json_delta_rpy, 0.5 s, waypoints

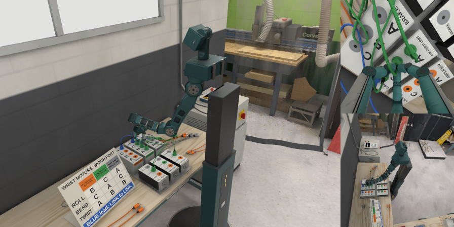R 465 106 159, 0 0 -100, -25 97 0, 4, tips 0 -12 151, 8 5 151, -8 5 150. Base. Camera -713 1184 1252, 56 -67 -48, -78 -63 -2

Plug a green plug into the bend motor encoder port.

{"arm": {"position": {"x": 0.1, "y": 0.0, "z": -6.7}, "rotation": {"roll": 0.0, "pitch": 0.2, "yaw": 0.1}, "grip": 0.00, "thumb": {"thumb_x": 0.0, "thumb_y": 4.0, "thumb_z": -1.8}, "index": {"index_x": -5.0, "index_y": -3.0, "index_z": -2.1}, "middle": {"middle_x": 4.5, "middle_y": -2.5, "middle_z": -1.9}}, "base": {"forward": -0.1, "left": 0.0, "turn_left": 0.0}}
